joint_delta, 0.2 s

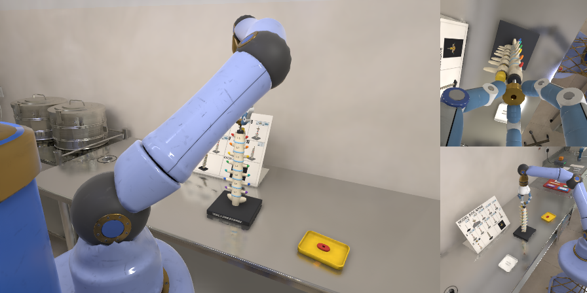R joints 63 50 86 73 -50 98 -139, 527 -180 321, 0 0 -100, -87 50 0, 23, tips 0 -19 146, 17 10 146, -17 10 146. Torso joints 529. Base. Camera -270 -190 525, 93 8 -35, 10 -99 4

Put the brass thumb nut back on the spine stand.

R503501500505500497501485t500509496i491494495m511494495
